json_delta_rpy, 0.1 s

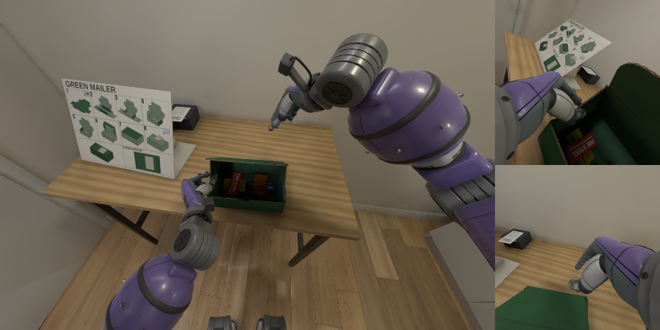R 535 -70 1047, 10 43 -89, 97 -24 0, 14, tips 15 26 124, 15 67 125, 6 43 74, -10 40 66. L 460 111 902, 83 -41 -39, -44 -90 0, 0, tips 18 -37 124, 22 -51 126, 6 -45 63, -10 -43 55. Base. Head 0 50. Camera 163 0 1310, 64 0 -76, 0 -100 0

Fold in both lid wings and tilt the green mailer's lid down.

{"right": {"position": {"x": -4.5, "y": 15.6, "z": 0.9}, "rotation": {"roll": -1.2, "pitch": 1.0, "yaw": 1.8}}}
